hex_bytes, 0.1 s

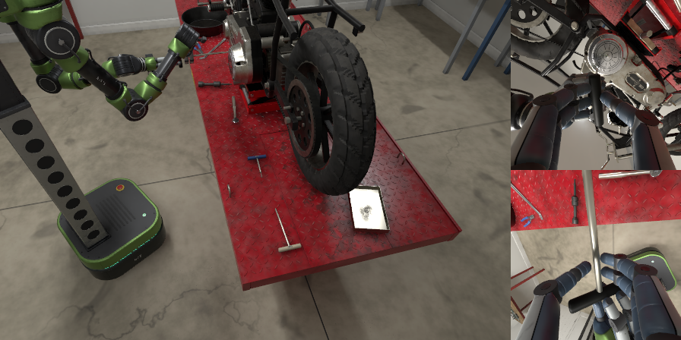R -286 837 1395, -10 92 38, 23 39 -89, 13, tips 0 -15 146, 12 15 146, -12 14 147. L -332 841 1367, 97 0 25, -21 55 81, 12, tips 0 15 145, 12 -15 146, -12 -13 146. Base. Camera 1906, 2 76 65, 100 -2 0

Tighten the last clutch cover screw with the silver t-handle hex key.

7FF7FF7E68A87FD800E338008008008008008008008008008017FF7F980A80879AFFF8007EE7FB800800800800800800800800800
